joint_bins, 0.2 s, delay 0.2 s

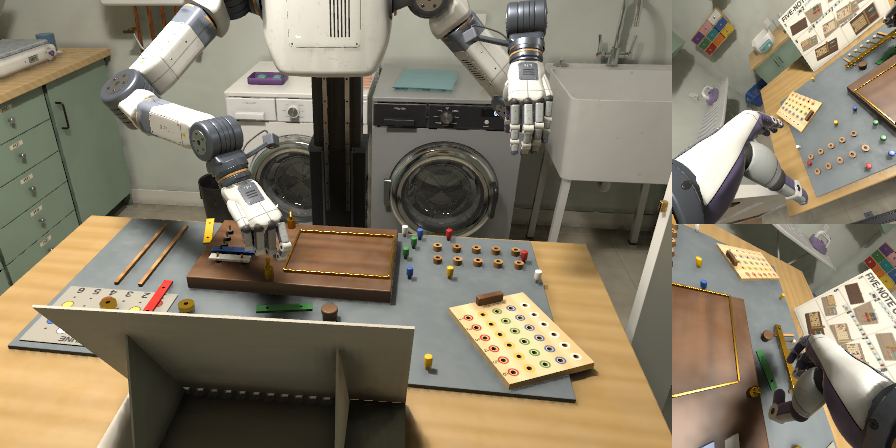R joints 51 31 -67 91 54 -55 6, 575 -52 958, -1 -1 -100, 67 75 -1, 28, tips 16 17 107, 16 76 108, 6 44 74, -10 40 66, -21 39 60. L joints -12 40 36 140 52 -99 12, 368 388 1112, 0 0 -100, -100 0 0, 96, tips 15 12 123, 21 -106 124, 4 -106 125, -13 -107 122, -28 -104 102. Torso joints 839. Base. Camera 1418 181 1490, -87 -11 -48, -12 99 -2

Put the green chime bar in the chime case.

128 116 126 103 148 134 90 72 128 128 128 128 128 128 128 128 128 128 128 128 128 128 128 128 128 128 128 128 128 128 255 128 128 128 128 128 128 128 128 128 128 128 128 128 128 128 128 128 128 128
